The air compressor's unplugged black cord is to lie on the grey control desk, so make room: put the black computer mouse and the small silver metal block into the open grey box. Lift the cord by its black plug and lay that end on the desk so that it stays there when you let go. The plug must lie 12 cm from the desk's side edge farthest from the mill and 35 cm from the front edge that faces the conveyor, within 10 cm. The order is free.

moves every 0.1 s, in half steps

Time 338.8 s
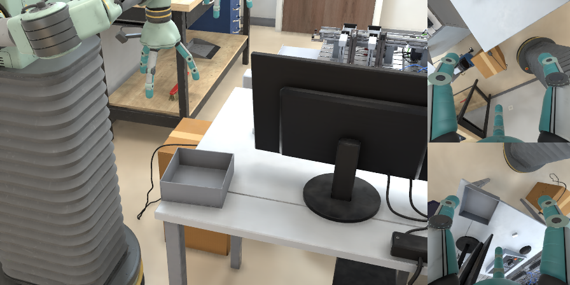C532 R470633532500600500532500595142t500418647i571541647m429541647e423583480 L511621639500600500468500405142t500582647i571459647m429459647e465583688

R496498498 L496496498
R496502498 L496500498
R496512498e503516503 L496512498e505516494
R496530498e503534503 L496530498e505534494
R496548498e504552502 L496546498e504550495
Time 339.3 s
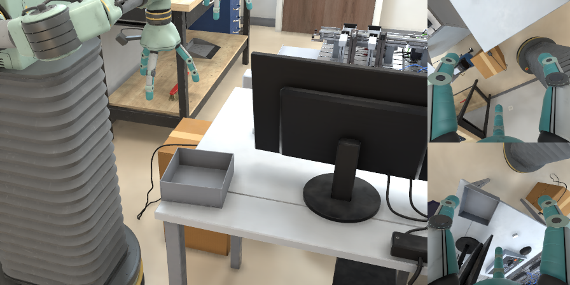C532 R470636532500600500532500595142t500418647i571541647m429541647e423585480 L511624639500600500468500405142t500582647i571459647m429459647e465586688

R498556499e504558502 L498556499e504556495
R498556499e502556501 L498554499e504554495
R496552498e502554501 L496552498e504554495
R496544498e502550501 L496544498e503548493
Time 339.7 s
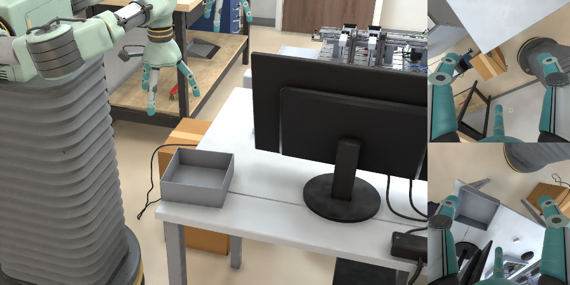C532 R470646532500600500532500595142t500418647i571541647m429541647e423595480 L511634639500600500468500405142t500582647i571459647m429459647e465595689

R496544498e501550503 L496544498e503548493
R496548498e503552503 L496546498e503550493
R496552498e503556503 L496550498e505556494
R498550499e503554503 L496548498e505554494
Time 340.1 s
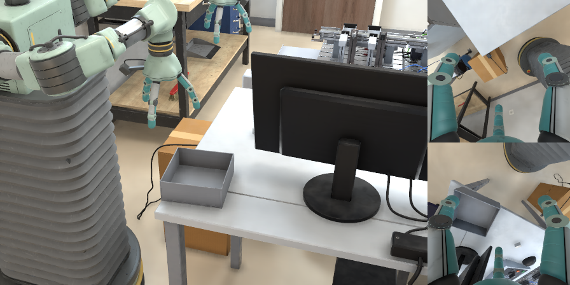C532 R470655531500600500532500595142t500418647i571541647m429541647e423604480 L511643639500600500468500405142t500582647i571459647m429459647e465604689

R498548499e503554503 L496548498e504552495
R497540501e503548503 L496540498e503546493
R496528500e501536503 L496528498e503536493
Re499520502
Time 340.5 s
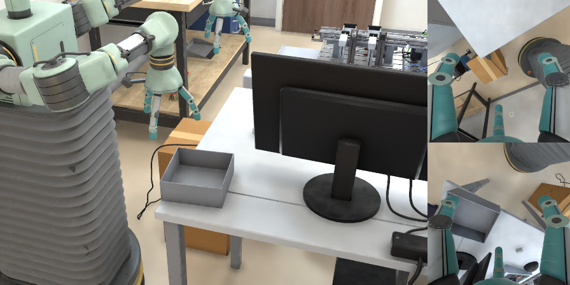C532 R470663532500600500532500595142t500418647i571541647m429541647e423612480 L511651639500600500468500405142t500582647i571459647m429459647e465612688

L498500499
hold
hold
hold
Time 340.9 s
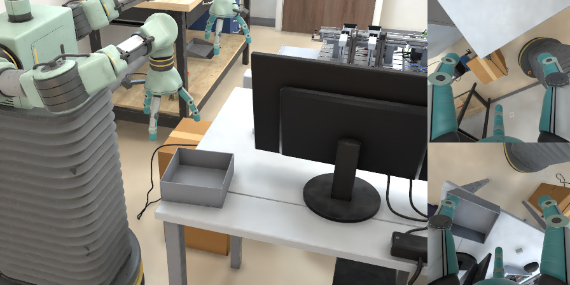C532 R470663532500600500532500595142t500418647i571541647m429541647e423613480 L511651639500600500468500405142t500582647i571459647m429459647e465613688

hold
R497498497 L497498497t500493500i494503500m506503500
R494498493 L499498493500502500500t500488500i489506500m511506500
R489498486500502500500 L499502487501506498500t500489500i490506500m510506500
R485498480500504500500 L503504479501510498500t500491500i491506500m509506500
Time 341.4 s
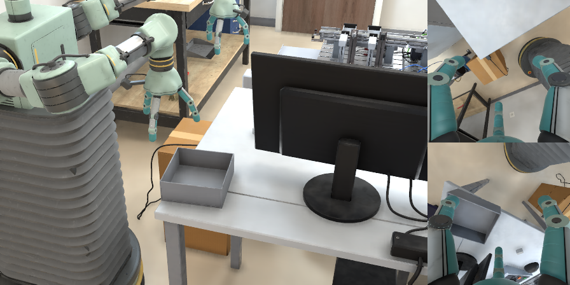C532 R470663531500600500532500595142t500418647i571541647m429541647e422613479 L512651638500600500467500406126t500571647i561464647m439464647e465613688

R481498474 L505506474499512497500t500494500i491506500m510506500
R479496469501506498500 L508508468499514497500t500495500i490506500m510506500
R473496462500506500500 L510512463499516497500t500495500i490505500m510505500
R470496456500508500500 L513514456501520498500t500493500i490505500m510505500
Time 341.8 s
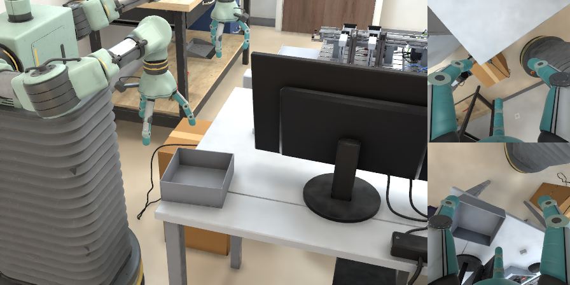C532 R467663526500600500535500594142t500418647i571541647m429541647e418613475 L513653633501600500459500409103t500564647i550471647m450471647e467614684

R466496449500508500500 L516514450499524497500t500492500i490505500m510506500
R463496446500510500500 L517516444499526497500t500492500i490506500m510506500
R460496443500510500500 L517516442499528497500t500492500i490506500m510506500
R458496442500512500500 L518518440499528497500t500491500i490506500m510506500
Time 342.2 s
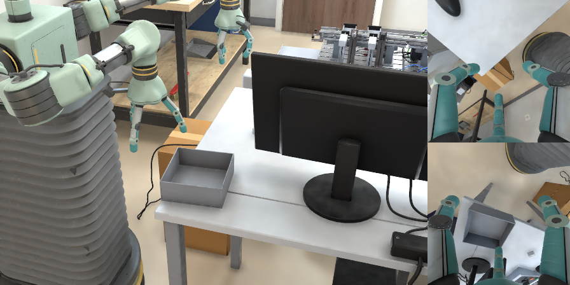C532 R461662517500600500540500592142t500418647i571541647m429541647e411613468 L517656624502600499446500416079t500554647i538478647m462478647e471615677

R457496439500510500500 L518518440499528497500t500491500i489506500m511506500
R459496440500510500500 L520518441498528495500t500489500i495503500m505503500
R459496440500510500500 L518518440498528495500t500488500i495503500m505503500
R459496440500512500500 L520518441498528495500t500488500i497502500
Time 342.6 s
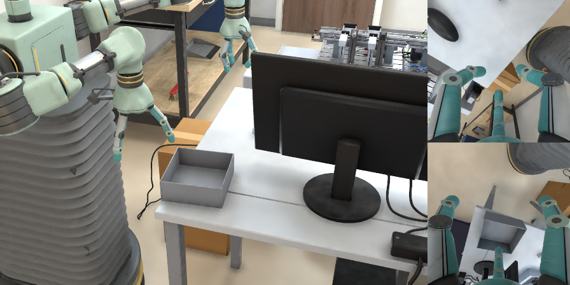C532 R454662506500600500546499589142t500418647i571541647m429541647e401614461 L520660614504600498433501426057t500541647i530483647m471483647e475616669

R458494442500512500500 L518518440499528497500t500497499i494504498m506503498
R458494442500510500500 L520518441499528497500t500489496i484509494m516509494
R458494442499510502500 L518518440499528497500t500496499i497502499m503502499
R459494440499510502500 L520518441500528496500t500490498i492505497m508505497
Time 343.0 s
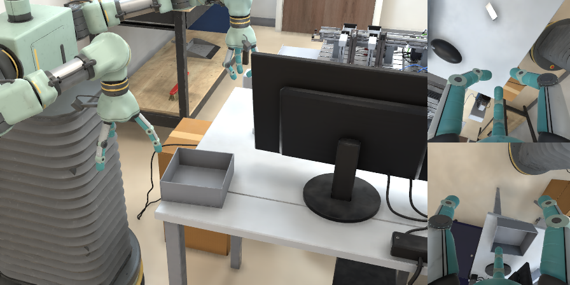C532 R447661496500600501552499586142t500418647i571541647m429541647e390615455 L524663603505600497421502439033t500530645i519489644m481489644e478617659

R461494441500510500500 L517518442500528496500t500501502i508495503m492495503
R460496443500510500500 L517518442498528495500
R460496443500510500500 L517518442497528497500
R459496444500512500500 L519518443497528497500
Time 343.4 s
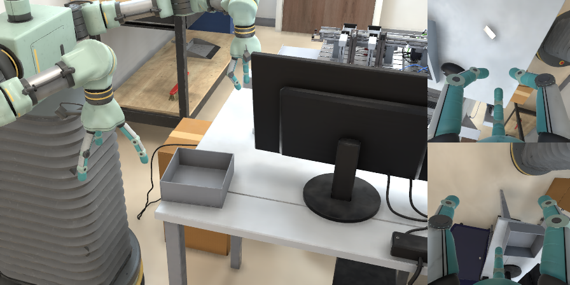C532 R440661485500600501557499582142t500418647i571541647m429541647e379616451 L528667592506600495412503453043t500530646i525485646m475485646e479619649

R461494445500512500500 L519520443499528497500t500501500
R461494445500510500500 L518520445499526497500m499500500
R460494443497510501500 L518524446499526497500
R462494443497510501500 L518526451500522496500
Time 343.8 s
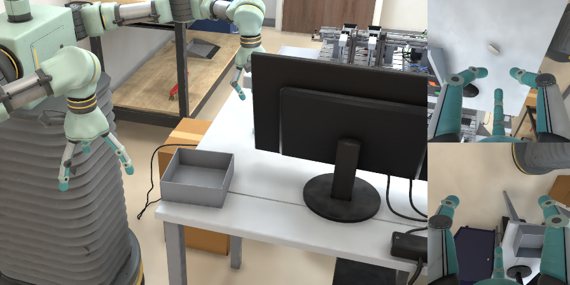C532 R433661475500600501562499578142t500418647i571541647m429541647e369617449 L531671582506600494405504468046t500531647i526484647m473484647e480621638

R464494449498510499500 L514530458499518497500
R468494455500508500500 L511532466499512497500
R472496461500508500500 L509536475498508499500
R475496467 L506534481499506497500
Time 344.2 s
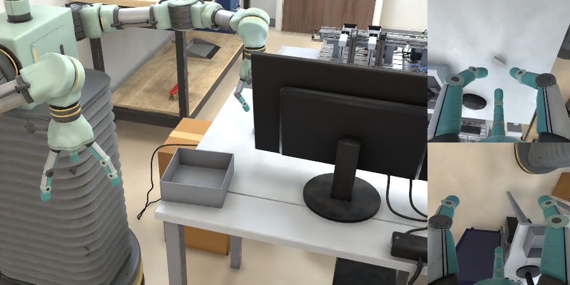C532 R428660466501600501566499575142t500418647i571541647m429541647e361619448 L534677575507600493403505477046t500531646i526484647m473485647e480624629

R479496473500506500500 L504530486
R484494477 L502524490
R487496485500504500500 L501516494
R491496491 L499510497
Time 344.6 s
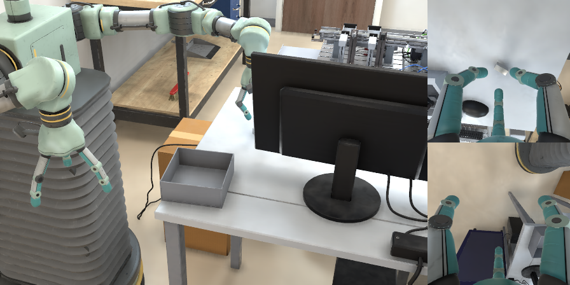C532 R425660461501600501568499573142t500418647i571541647m429541647e358620447 L535682572507599493403506478046t500531646i526484647m473485647e480627626

R493498497
hold
hold
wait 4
R498494504 L496496505
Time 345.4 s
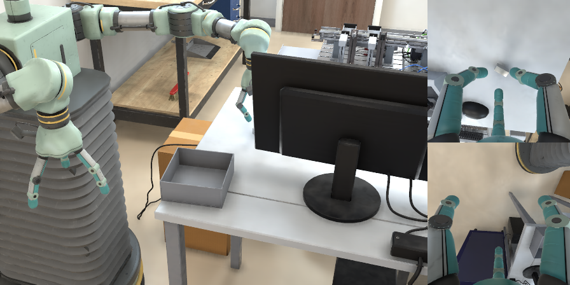C532 R424660461500600501569499573142t500418647i571541647m429541647e357620447 L535683572507599493403506478046t500531646i526484647m473485647e480627626

L495496506
hold
R498496504
R498496504
